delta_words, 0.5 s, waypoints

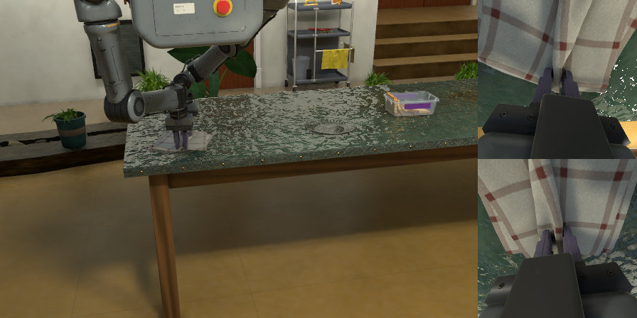R -229 659 1842, -1 100 -4, -100 0 5, 22. L -233 660 1703, 0 99 13, 100 0 -5, 21. Base. Camera 679, -1 39 92, 100 3 0

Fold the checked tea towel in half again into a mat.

R right 1 up 27 near 1 cw 1 open 1 L left 1 up 27 tipaway 0 open 1 B500500500
